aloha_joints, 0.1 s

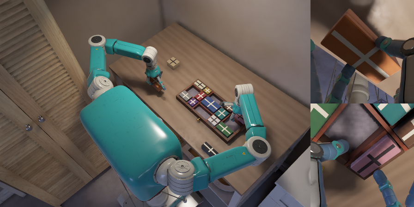R joints 71 35 -63 77 77 -91 54, 528 -155 83, -1 0 -100, 100 0 -1, 49, tips 0 -31 123, 96 0 108, 0 31 123, -95 0 110. L joints 53 77 -56 126 -96 85 60, 360 320 104, 0 0 -100, 100 0 0, 40, tips 0 31 123, 86 0 117, 0 -22 123, -86 0 117. Torso joints 455. Base. Camera -121 -517 1261, 27 50 -82, 77 -62 -13
[0.926, 1.350, -0.980, 2.206, -1.680, 1.488, 1.052, 0.31, 0.000, 0.031, 0.123, 0.086, 0.000, 0.117, 0.000, -0.022, 0.123, -0.086, 0.000, 0.117, 1.246, 0.612, -1.104, 1.349, 1.349, -1.587, 0.941, 0.39, 0.000, -0.031, 0.123, 0.096, 0.000, 0.108, 0.000, 0.031, 0.123, -0.095, 0.000, 0.110, 0.455, 0.000, 0.000, 0.000]

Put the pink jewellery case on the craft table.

[0.869, 1.376, -0.994, 2.196, -1.721, 1.437, 1.012, 0.20, 0.000, 0.018, 0.119, 0.085, 0.000, 0.117, 0.000, -0.005, 0.116, -0.085, 0.000, 0.117, 1.271, 0.563, -1.105, 1.226, 1.342, -1.574, 0.873, 0.39, 0.000, -0.032, 0.123, 0.096, 0.000, 0.108, 0.000, 0.032, 0.123, -0.097, 0.000, 0.108, 0.455, 0.000, 0.000, 0.000]
